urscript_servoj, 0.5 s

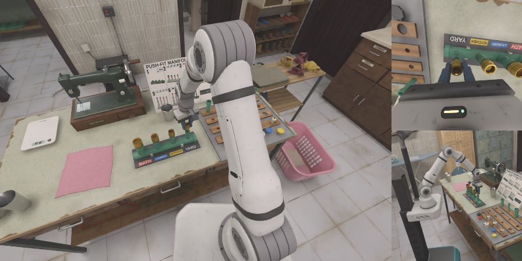R joints -22 38 105 1 37 -12, 547 201 148, 0 0 -100, -55 83 1, 27. Torso joints 580. Camera -1 151 805, 62 1 -78, 1 -100 0
servoj([-0.3891, 0.6577, 1.8359, 0.0088, 0.6508, -0.2020])
rq_move(192)
set_torso([0.580])

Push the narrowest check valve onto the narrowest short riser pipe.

servoj([-0.3896, 0.6818, 1.8403, 0.0088, 0.6220, -0.2018])
rq_move(215)
